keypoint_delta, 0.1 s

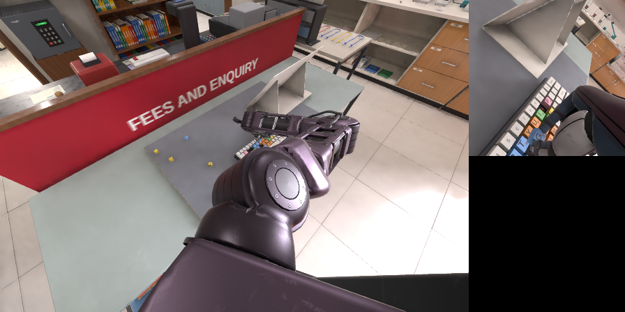R 114 590 520, -1 100 1, 69 0 72, 5, tips 13 26 105, 13 50 106, 6 38 54, -9 35 49, -18 34 44. Base. Head -72 54. Camera 676, 0 81 58, 100 0 0

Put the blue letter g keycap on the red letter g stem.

R510511491505501501500501492t501508498i501492497m500500500r500500500l501499501 B500500500
